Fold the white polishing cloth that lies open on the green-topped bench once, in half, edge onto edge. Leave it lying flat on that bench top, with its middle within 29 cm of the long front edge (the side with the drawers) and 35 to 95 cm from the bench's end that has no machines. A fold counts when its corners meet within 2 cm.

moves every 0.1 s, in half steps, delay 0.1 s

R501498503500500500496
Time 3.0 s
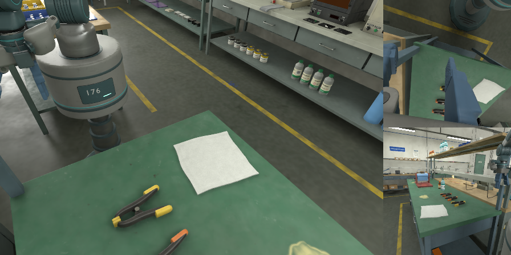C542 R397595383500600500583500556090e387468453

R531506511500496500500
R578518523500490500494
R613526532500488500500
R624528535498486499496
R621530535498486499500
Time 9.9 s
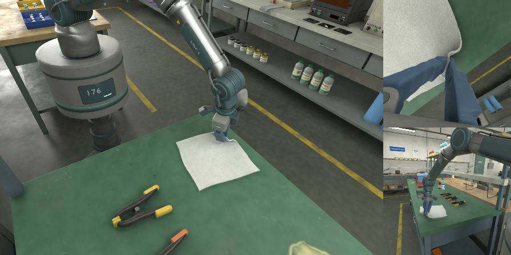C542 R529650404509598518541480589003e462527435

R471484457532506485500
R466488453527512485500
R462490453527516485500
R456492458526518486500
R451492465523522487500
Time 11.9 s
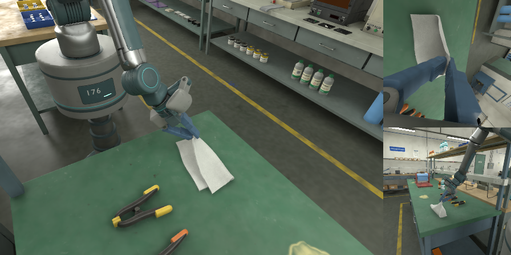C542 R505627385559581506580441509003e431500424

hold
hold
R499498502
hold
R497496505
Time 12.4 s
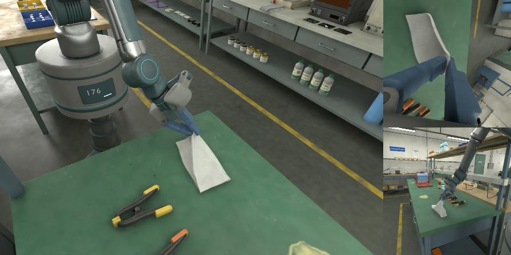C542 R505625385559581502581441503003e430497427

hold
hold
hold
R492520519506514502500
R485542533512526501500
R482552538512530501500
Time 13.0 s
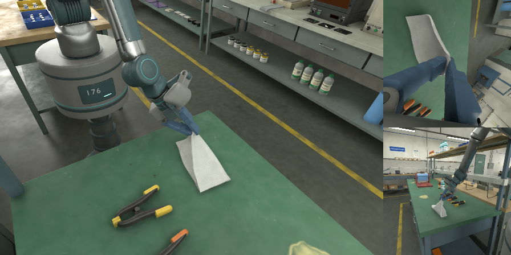C542 R504626386559581502581441500003e431497428

R479552534510528499500
R477552530509524497500
R476550525508522496500
R478544519508520496500
R479538517505518496500
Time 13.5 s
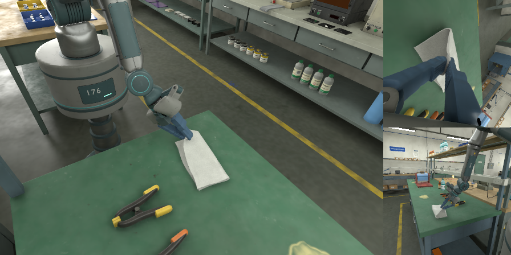C542 R499640394560580495577441475003e435502426

R486524510
R495506504500504500500
hold
hold
hold
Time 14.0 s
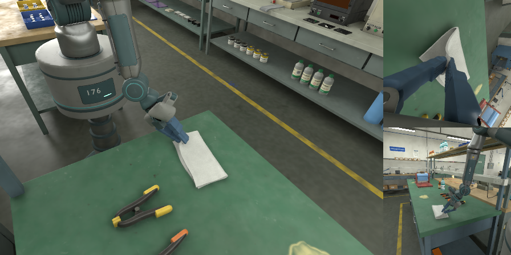C542 R497646396561579492573440468003e437505424

R499498502
hold
R498500499
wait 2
R499496502
R498498503
R496504502501500498500
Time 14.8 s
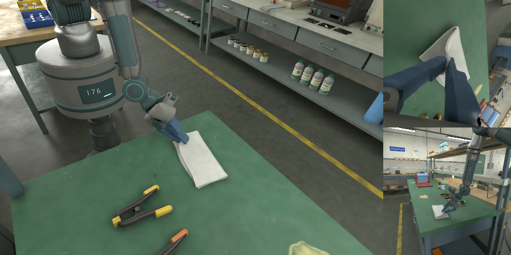C542 R497646396561579492574440468003e437505424

R493508500501502498515
R493506500501502498509
hold
hold
R499494502502500501500
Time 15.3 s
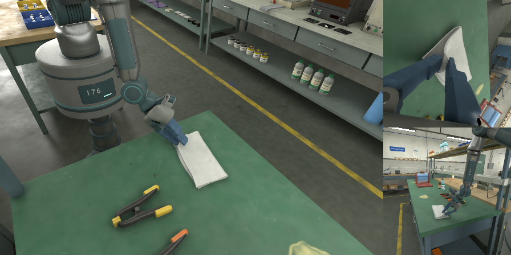C542 R496648396561579492573440467012e437507423

R496486507511498509500
R490476508518496519500
R488474504518498524500
R488480504517498526500
R489488505515498527500
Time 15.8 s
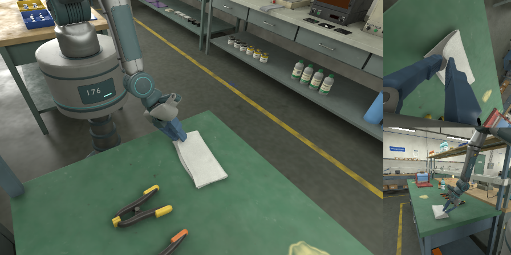C542 R494644397550587503581455462012e435503425

R492490504514498529500
R492494504511498531500
R489496505507500533500
R489500505501502534500
R491502503496502535500
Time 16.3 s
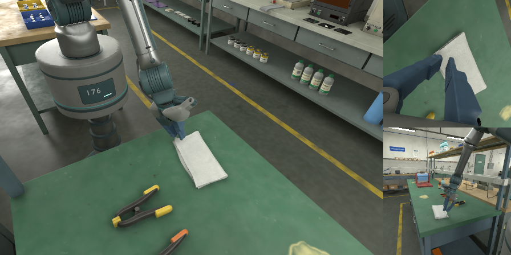C542 R492643398524596513590483460012e438502428

R493504503488502533500
R493504503481500528500
R496500502482500519500
hold
R497498501496500502500
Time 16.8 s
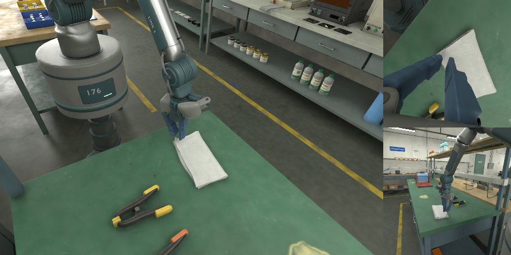C542 R491644399501600501591500460012e446504434

hold
hold
R496500502
R489508502500494500500
R482518505500490500500
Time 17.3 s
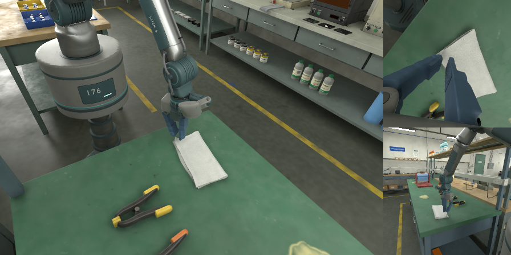C542 R491644399500600500592500460012e446504435

R476522508500492500500
R473520508
R471514512
R473512511
R477512509
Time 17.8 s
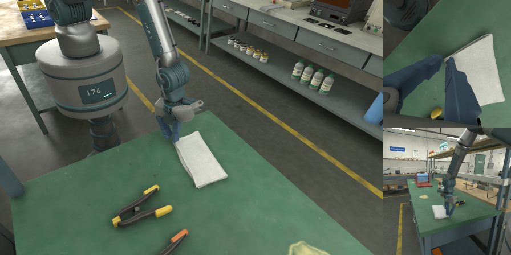C542 R485650401500600500593500465012e446505433

R485512504
R491510503
R496508502
R496504502
R496498502
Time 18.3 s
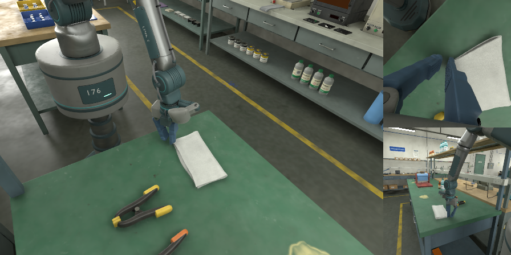C542 R482653401500600500593500464012e446506432

R496480502
R500462500
R516464487
R532480473
R542494463
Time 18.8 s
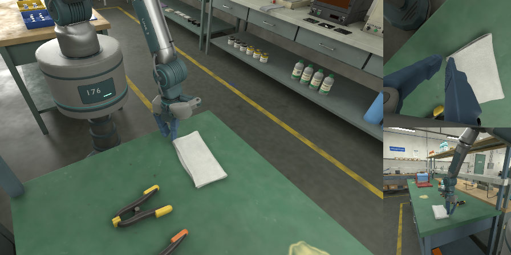C542 R485647400500600500593500464012e444503434

R547496459
R551496457
R553496456
R556496453
R554500452
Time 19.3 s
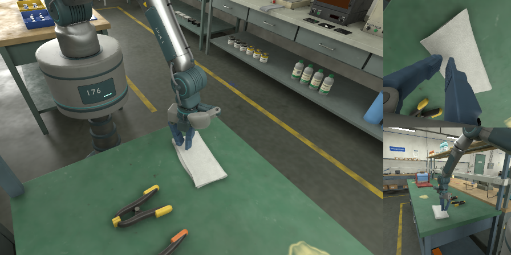C542 R498647388500600501593501464012e449511430

R542514463
R524530478
R511528491
R501520498
hold
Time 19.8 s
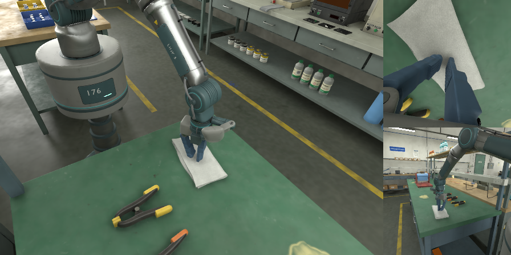C542 R507652381500600501593501465012e453523426

hold
hold
R506504487497500498500
R517504471494500494500
R526502457493500493500
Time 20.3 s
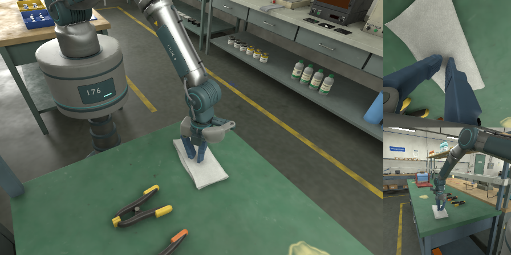C542 R508652379501600499593498465012e453523426

R529502450491500492500
R533502443491500489500
R537502438491500489500
R539502437489500488500
R541500436488500489500
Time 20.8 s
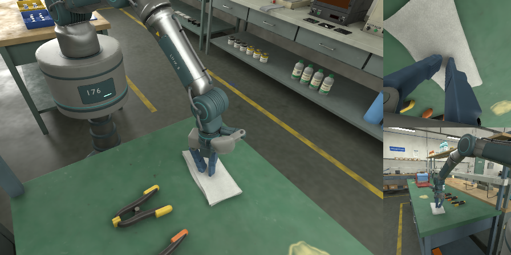C542 R517652365509599492593488465012e454531422

R539500437488500489500
R538502439489500488500
R536500442489502488500
R532500445489502491500
R528500454489500491500
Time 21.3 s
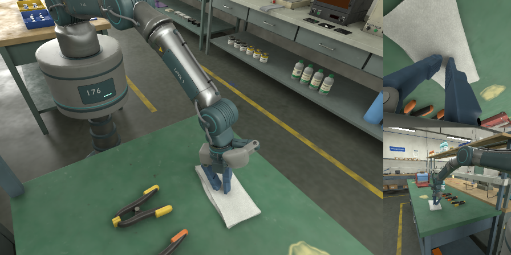C542 R528652349518597483591477466012e455543418

R522500464491500492500
R512500479
R503502492
hold
hold
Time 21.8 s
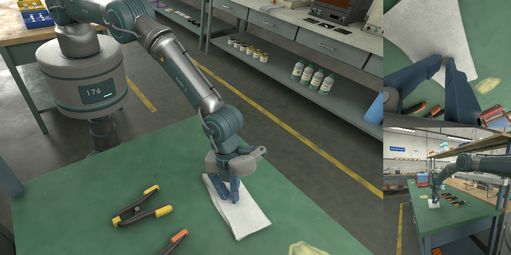C542 R533652342522595479590472467012e455552416

R497482501
R496462502500500500526
R497444505
R498436513500500500540
R502426523500500500539
R504418534500500500527
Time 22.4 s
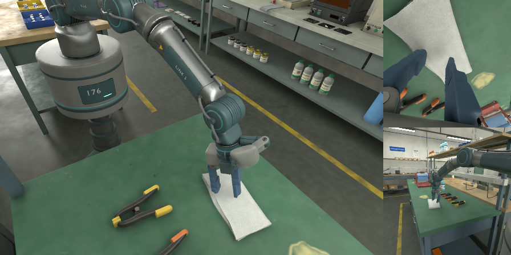C542 R533643343522595479590471467053e454543418

R504414544
R506412552500500500510
R507414558
R507422558
R503450536
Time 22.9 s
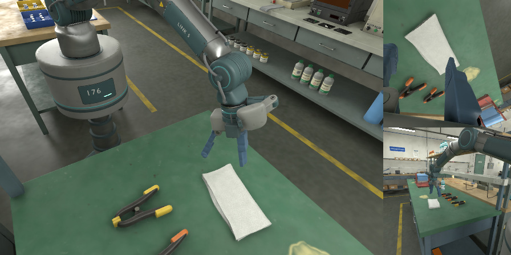C542 R535621355523595478590471467090e453522426

hold
hold
hold
R496496502
hold
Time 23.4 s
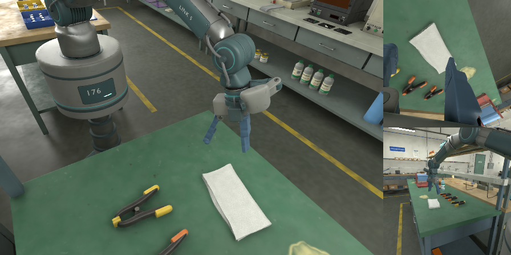C542 R535615359522595478590471467090e452517429

R495496504
R495496504
hold
hold
hold
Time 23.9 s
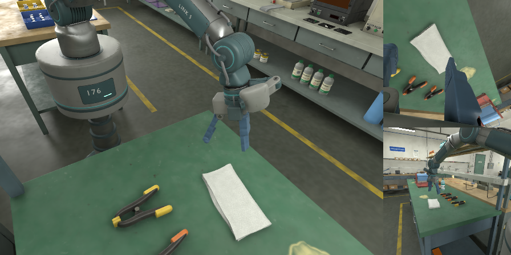C542 R535615360522595478590471467090e452517430

hold
hold
hold
hold
hold
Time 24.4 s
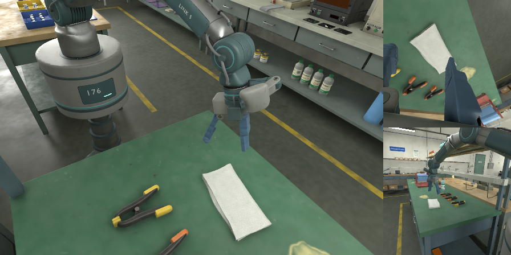C542 R535615360522595478590471467090e452517429

hold
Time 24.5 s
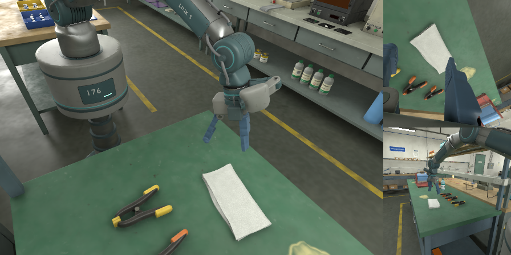C542 R535615360522595478590471467090e452517429

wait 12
R497496501
done
